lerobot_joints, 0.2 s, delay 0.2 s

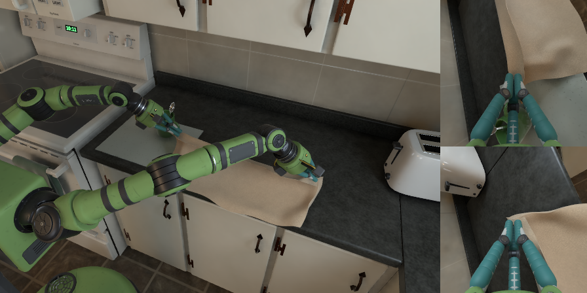R joints -43 128 3 37 -59 49 61, 507 -773 125, 34 -61 -71, -93 -12 -34, 4. L joints 108 -13 -90 58 -80 50 -20, 529 -285 124, 31 -66 -68, -93 -7 -36, 4. Torso joints 566. Camera -168 -734 774, 70 28 -66, 39 -92 2
{"right_j1.pos": -42.6, "right_j2.pos": 128.2, "right_j3.pos": 2.8, "right_j4.pos": 36.9, "right_j5.pos": -59.2, "right_j6.pos": 48.7, "right_j7.pos": 60.7, "right_grip.pos": 4, "left_j1.pos": 108.0, "left_j2.pos": -12.7, "left_j3.pos": -89.7, "left_j4.pos": 58.0, "left_j5.pos": -79.9, "left_j6.pos": 49.6, "left_j7.pos": -20.0, "left_grip.pos": 4, "t1.pos": 566.3}

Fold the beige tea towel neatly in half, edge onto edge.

{"right_j1.pos": -49.4, "right_j2.pos": 129.1, "right_j3.pos": 5.9, "right_j4.pos": 32.2, "right_j5.pos": -56.8, "right_j6.pos": 47.4, "right_j7.pos": 60.1, "right_grip.pos": 1, "left_j1.pos": 105.7, "left_j2.pos": -13.8, "left_j3.pos": -89.9, "left_j4.pos": 54.1, "left_j5.pos": -79.8, "left_j6.pos": 49.0, "left_j7.pos": -23.8, "left_grip.pos": 1, "t1.pos": 566.3}
